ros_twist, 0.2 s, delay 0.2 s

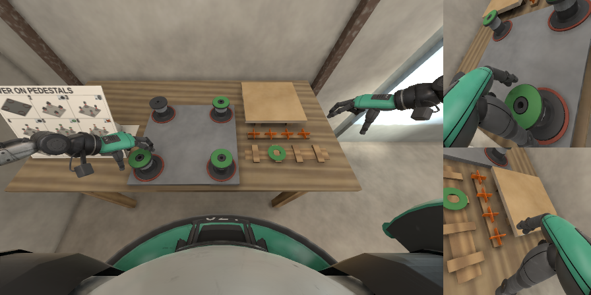R 464 -465 156, 0 0 -100, 71 70 0, 96, tips 15 -12 123, 24 106 124, 6 106 126, -10 40 66, -21 39 59. L 349 308 98, 0 0 -100, -70 71 0, 96, tips 15 12 123, 24 -105 125, 6 -107 126, -10 -40 66, -21 -39 59. Base. Head 0 55. Camera 97 0 576, 52 0 -85, 0 -100 0

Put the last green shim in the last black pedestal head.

right_twist: {linear: {x: 0.000, y: 0.000, z: 0.000}, angular: {x: 0.00, y: 0.00, z: 0.00}}
right_gripper: {position: 0.096}
right_thumb: {thumb_x: 0.000, thumb_y: 0.000, thumb_z: 0.000}
right_index: {index_x: 0.000, index_y: 0.000, index_z: 0.000}
right_middle: {middle_x: 0.000, middle_y: 0.000, middle_z: 0.000}
right_ring: {ring_x: 0.000, ring_y: 0.000, ring_z: 0.000}
right_little: {little_x: 0.000, little_y: 0.000, little_z: 0.000}
left_twist: {linear: {x: 0.004, y: -0.041, z: 0.104}, angular: {x: 0.00, y: 0.04, z: 0.00}}
left_gripper: {position: 0.096}
left_thumb: {thumb_x: 0.000, thumb_y: 0.000, thumb_z: 0.000}
left_index: {index_x: 0.000, index_y: 0.000, index_z: 0.000}
left_middle: {middle_x: 0.000, middle_y: 0.000, middle_z: 0.000}
left_ring: {ring_x: 0.000, ring_y: 0.000, ring_z: 0.000}
left_little: {little_x: 0.000, little_y: 0.000, little_z: 0.000}
cmd_vel: {linear: {x: 0.000, y: 0.000}, angular: {z: 0.00}}
head: {pan: 0.00, tilt: 0.00}
